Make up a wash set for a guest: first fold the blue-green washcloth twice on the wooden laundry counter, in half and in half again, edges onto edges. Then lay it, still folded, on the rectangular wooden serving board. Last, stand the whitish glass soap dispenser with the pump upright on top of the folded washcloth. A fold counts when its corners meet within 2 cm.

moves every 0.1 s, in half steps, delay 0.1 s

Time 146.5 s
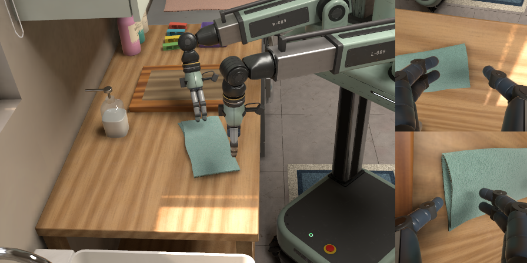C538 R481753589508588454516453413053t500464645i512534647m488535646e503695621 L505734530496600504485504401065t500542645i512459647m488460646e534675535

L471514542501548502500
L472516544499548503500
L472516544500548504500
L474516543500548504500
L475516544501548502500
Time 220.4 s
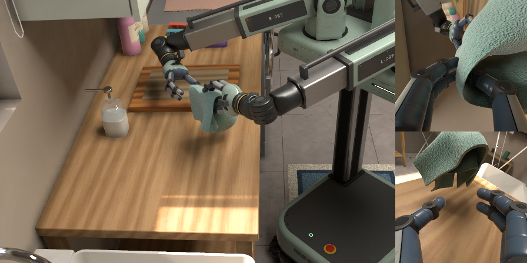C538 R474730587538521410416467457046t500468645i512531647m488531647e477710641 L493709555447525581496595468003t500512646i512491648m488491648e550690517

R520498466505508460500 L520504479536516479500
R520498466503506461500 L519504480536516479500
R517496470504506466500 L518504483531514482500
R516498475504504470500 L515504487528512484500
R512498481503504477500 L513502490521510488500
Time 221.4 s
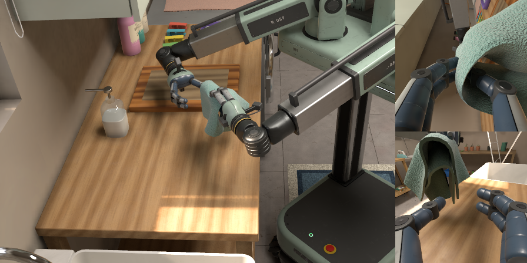C538 R478729578538512408408500461046t500468645i512531647m488531647e481713634 L498709551462505592511599499003t500512646i512491648m488491648e544701507

hold
hold
hold
hold
hold
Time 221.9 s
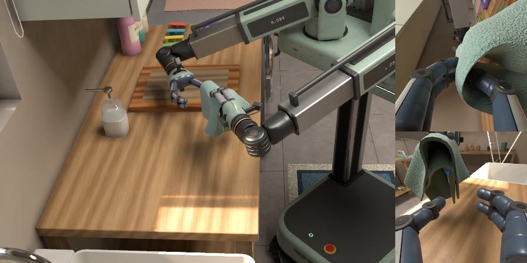C538 R478729578538512408408500461046t500468645i512531647m488531647e481713634 L498709551462506592511599499003t500512646i512491648m488491648e544701507

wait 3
R516506484 L503500501
R528514468500502500500
R536516454
R536516450
R534514446
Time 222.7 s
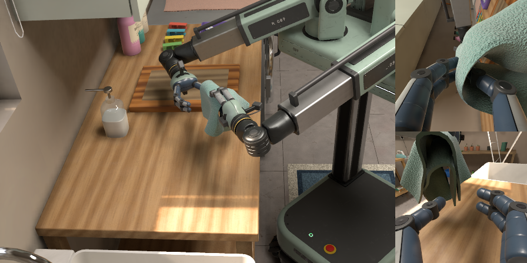C538 R482731573537512408407500462046t500468645i512531647m488531647e485715629 L498709551462506592511599499003t500512646i512491648m488491648e544701507

R532512443
R528508445499500503500
R524504449499500505500
R513498458495498512500
R500496468495498519500
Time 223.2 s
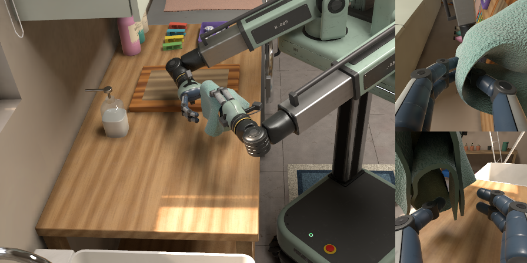C538 R488733562537512408408498462046t500468645i512531647m488531647e490716620 L498709551462506592511599499003t500512646i512491648m488491648e544701507

R485490474493496527500
R475488480490496535500 L503502501499500503500
R470484483488494539500
R469480486489494541500 L503500501499500505500
R469476486490494543500 L502500499497500506500
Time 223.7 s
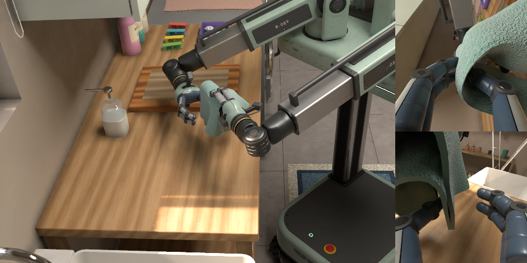C538 R483730557538514408412475460046t500468645i512531647m488531647e485712616 L498709551462506592510599498003t500512646i512491648m488491648e544701507

R471474486490494543500 L502500499496500509500
R472470488490492543500 L502500499495502512500
R475468489490492543500 L504500500494502513500
R478466490490492543500 L504500500493502516500
R482464492490492543500 L504500500493500516500
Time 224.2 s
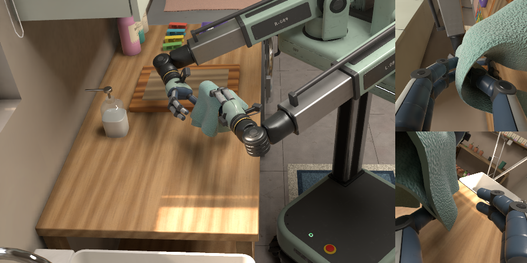C538 R477725555537519409426447458046t500468645i512531647m488531647e479705614 L498709551462506592503600495003t500512646i512491648m488491648e544700507

R484464493490492543500 L502500499491500517500
R486462496490490543500 L502500499490502519500
R489462497491490544500 L503500501490502519500
R492460498489488545500 L504500500490502522500
R495462496490488543500 L504500500490502522500
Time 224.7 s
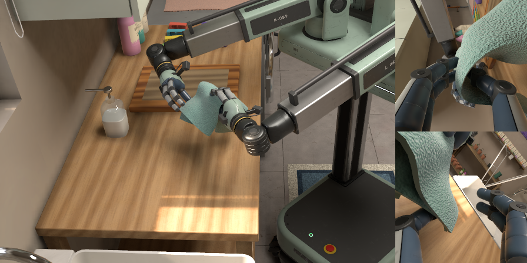C538 R473717554537525410450424459046t500468645i512531647m488531647e477696613 L498709551462507592490599488003t500512646i512491648m488491648e544700507

R498466497490490538500 L503502498488502523500
R501472497492490534500 L502502499488502523500
R503476498492492530500 L503502501490502522500
L503500501493502516500
R504492500 L504500500496500509500
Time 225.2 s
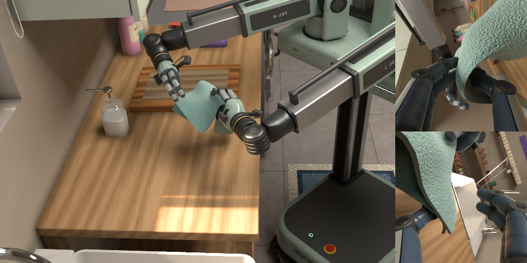C538 R472710553536528411474411461046t500468645i512531647m488531647e477689612 L498709551462508592474595481003t500512646i512491648m488491648e544699507

hold
hold
hold
hold
hold
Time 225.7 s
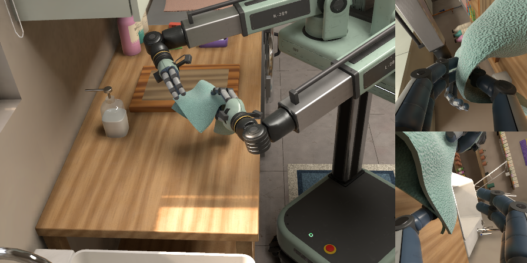C538 R472710553536528411476411462046t500468645i512531647m488531647e477689612 L498709551462508592472594479003t500512646i512491648m488491648e544699507

hold
hold
hold
hold
hold
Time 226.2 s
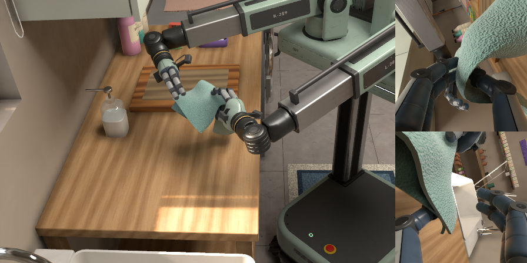C538 R472710553536528411476411462046t500468645i512531647m488531647e477689612 L498709551462508592472594479003t500512646i512491648m488491648e544699507

hold
hold
hold
hold
hold
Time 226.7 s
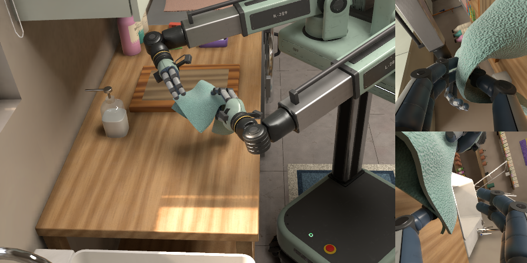C538 R472710553536528411476411462046t500468645i512531647m488531647e477689612 L498709551462508592472594479003t500512646i512491648m488491648e544699507

hold
hold
R508500502499498503500t500506500i500495500m500495500 L502502499498502508500
R513500506499496505500t500510500 L502502499496502514500
R515498510498496508500t500505500i500494500m500495500 L502502499494504517500
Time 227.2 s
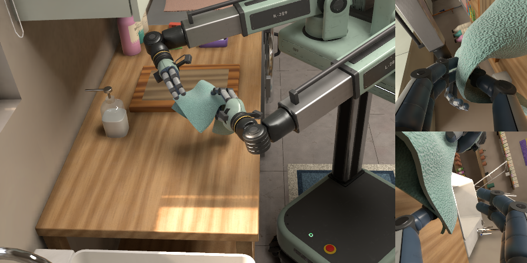C538 R473710553536528411477410462041t500471645i512529647m488528647e477689612 L498709551462508592470593479003t500512646i512491648m488491648e544700507

R513498511498498508500t500505500i500494500m500495500 L504502500493502520500
R513498511498498508500i500495500m500495500 L504502500493502520500
R512498509497498506500t500503499i500498499m500498499 L504502500493502520500
R512498509497498506500t500501500i500498500m500498500 L502502499492502518500
R512498509497498506500t500503499i500497499m500498499 L502502499492502518500
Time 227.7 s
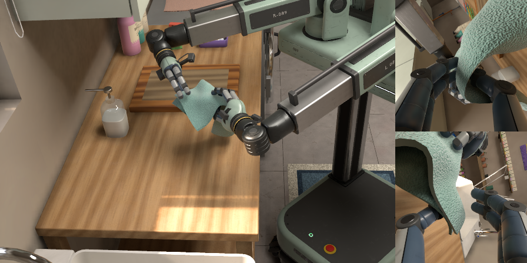C538 R475709555537529411483409463027t500478645i512522646m488522646e479688614 L498710551462508592457587475003t500512646i512491648m488491648e544700507

R512498509496498509500t500506499i500495499m500496499 L502500499492502518500
R511498507498498508500t500499500i500501500m500501500 L504500500492502518500
R509498504499498505500i500501501m500500501 L504500500495500515500
R505500501499498503500t500497501m500501501
L502502499499500503500
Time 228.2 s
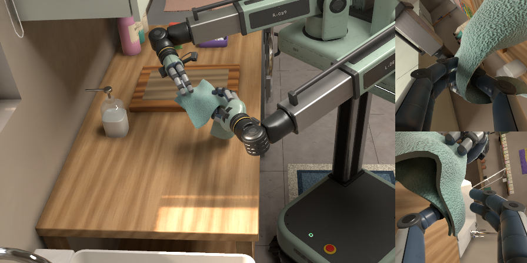C538 R477709557536529411488407465025t500478645i512521647m488521646e481688615 L498710551462508592447580471003t500512646i512491648m488491648e544700507

hold
hold
L504500500
hold
hold
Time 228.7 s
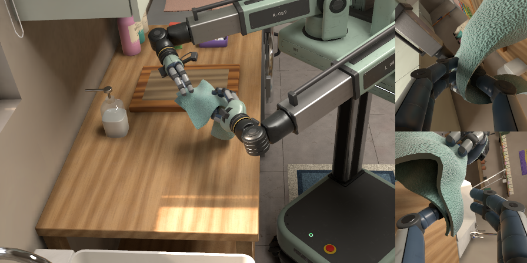C538 R477709557537529412488407465026t500478645i512521647m488521647e481688615 L498710551462508592446579471003t500512646i512491648m488491648e544700507

L504498500
hold
hold
L503500501
hold
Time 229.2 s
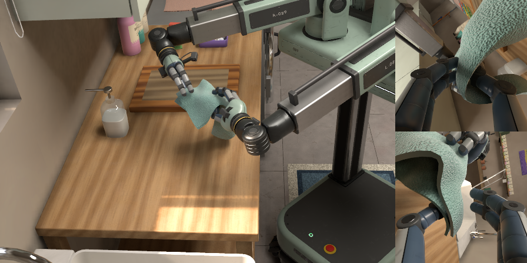C538 R477709557537529412488407465026t500478645i512521647m488521647e481688615 L498709551462508592446579471003t500512646i512491648m488491648e544700507

hold
hold
hold
hold
hold
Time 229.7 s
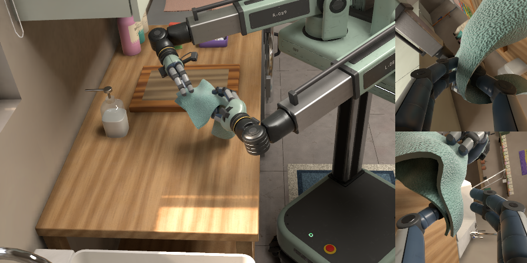C538 R477709557537529412488407465026t500478645i512521647m488521647e481688615 L498709551462508592446579471003t500512646i512491648m488491648e544700507

hold
hold
hold
hold
hold
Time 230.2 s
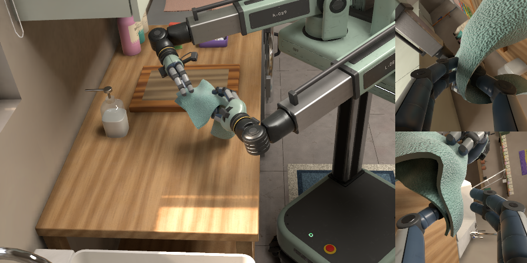C538 R477709557537529412488407465026t500478645i512521647m488521647e481688615 L498709551462508592446579471003t500512646i512491648m488491648e544700507

hold
hold
Rt500505500i500494500m500495500
hold
Rt500505500i500494500m500495500
Rt500505500i500494500m500495500
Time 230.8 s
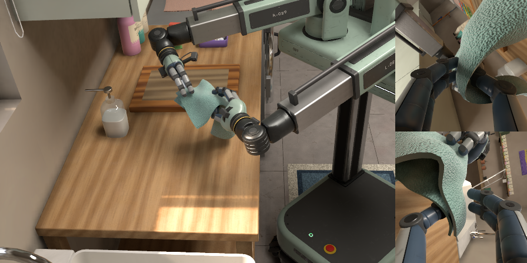C538 R477709557537529412488407465017t500483645i512516647m488517647e481688615 L498709551462508592446579471003t500512646i512491648m488491648e544700507

Rt500505500i500494500m500495500
Rt500505500i500494500m500495500
Rt500505500i500494499m500495500
Rt500506500i500493499m500495500
Rt500506499i500493499m500494499
